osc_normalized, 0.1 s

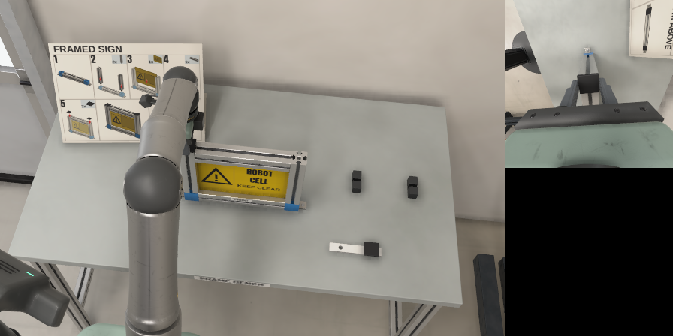R 561 22 255, 0 0 -100, 100 0 0, 39. Camera -268 -197 1475, 54 4 -84, 10 -99 2

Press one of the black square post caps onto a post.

[-0.006, 0.002, -0.013, 0.000, 0.000, 0.000, 0.99]
